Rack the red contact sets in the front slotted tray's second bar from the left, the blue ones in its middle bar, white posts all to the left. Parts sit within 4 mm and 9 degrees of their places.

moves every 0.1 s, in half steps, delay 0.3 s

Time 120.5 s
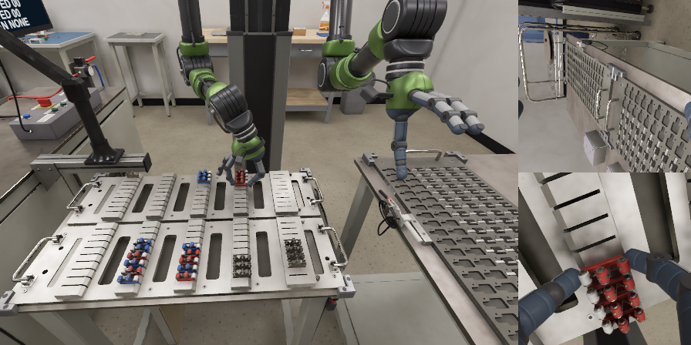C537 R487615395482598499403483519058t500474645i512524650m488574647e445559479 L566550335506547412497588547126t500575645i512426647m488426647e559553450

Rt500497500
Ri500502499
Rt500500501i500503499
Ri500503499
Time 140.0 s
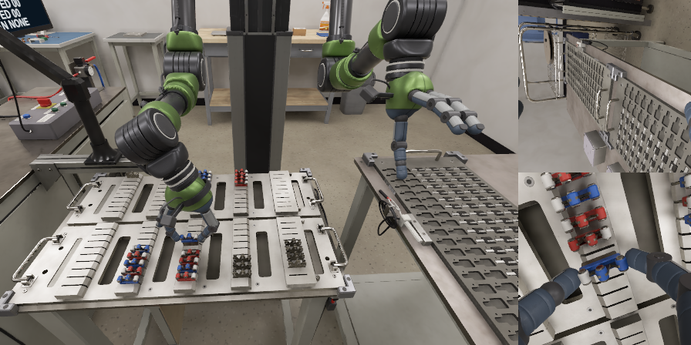C537 R462606340486599499402486517060t500473645i512525650m488574647e448548431 L566550335506547412497588547126t500575645i512426647m488426647e559553450

R491496627
R491498635
R491500634500500498500
R493502624
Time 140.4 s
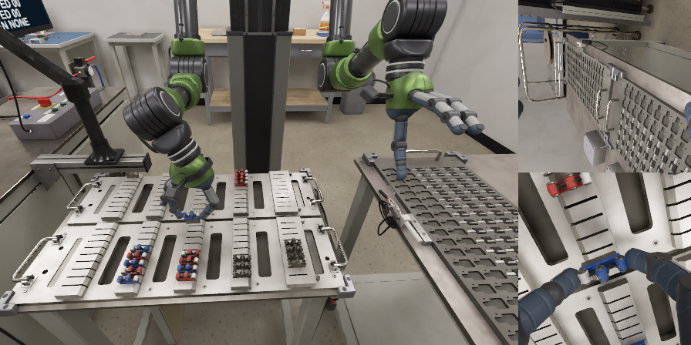C537 R461603357486599499403486517060t500473645i512525650m488574647e448554447 L566550335506547412497588547126t500575645i512426647m488426647e559553450

R493502609500502498500
R493508591
R495514573
R496522551
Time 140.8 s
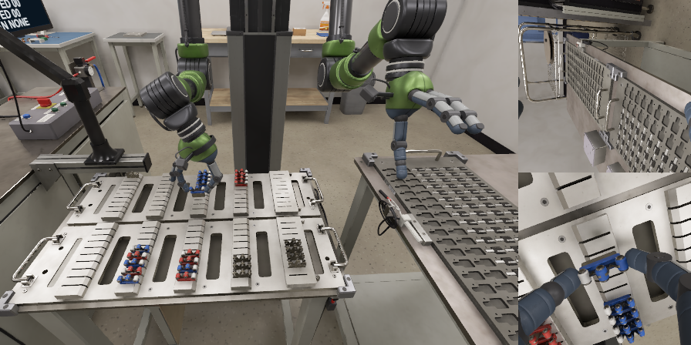C537 R460603376487599499402487518060t500473645i512525650m488574647e447558463 L566550335506547412497588547126t500575645i512426647m488426647e559553450

R498524533
R500522518
R500516510502500500500
hold
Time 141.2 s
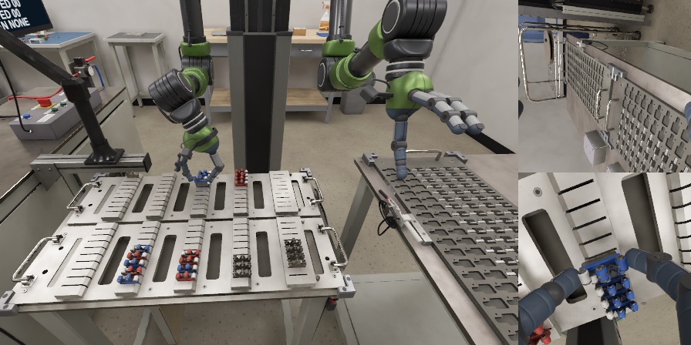C537 R459606388487599499403487518060t500473645i512525650m488574647e446559478 L566550335506547412497588547126t500575645i512426647m488426647e559553450

hold
hold
hold
hold
